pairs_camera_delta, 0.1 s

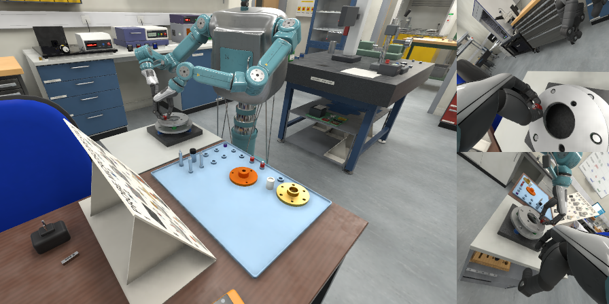R -366 -272 1160, -2 85 53, 39 50 -78, 30, tips 16 16 107, 16 78 108, 6 44 74. L -279 -158 1012, -3 85 53, 99 -7 16, 7, tips 16 -35 124, 24 -59 125, 6 -57 125. Base. Camera 514, 3 -85 -53

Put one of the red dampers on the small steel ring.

R: grip=+1 thumb thumb_x=+0 thumb_y=+0 thumb_z=+0 index index_x=+0 index_y=+0 index_z=+0 middle middle_x=+0 middle_y=+0 middle_z=+0 | L: position x=+1 y=+2 z=+1 grip=-7 thumb thumb_x=+0 thumb_y=-9 thumb_z=-3 index index_x=-1 index_y=+5 index_z=-2 middle middle_x=+0 middle_y=+4 middle_z=-2
